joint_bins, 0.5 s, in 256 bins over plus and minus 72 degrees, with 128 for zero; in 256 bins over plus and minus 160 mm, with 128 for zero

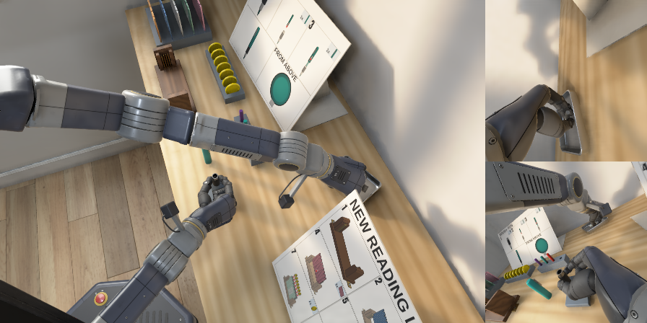R joints -32 16 -27 58 31 2 55, 404 270 850, -7 94 -34, 100 7 0, 2, tips 16 34 124, 16 58 125, 6 45 62, -10 43 56, -22 42 51. L joints 19 50 -57 32 29 -25 -28, 720 254 803, 31 42 -85, -81 59 0, 3, tips 16 -36 124, 23 -53 125, 6 -55 126, -11 -43 56, -22 -42 51. Torso joints 650. Base. Camera 484 -205 1666, -1 54 -84, 100 -7 -6

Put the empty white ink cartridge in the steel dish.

128 128 128 128 128 128 128 0 128 128 128 128 128 128 128 128 128 128 128 128 128 128 128 126 129 128 125 128 129 129 47 128 134 129 129 118 128 128 120 129 128 130 131 129 130 129 128 128 128 128
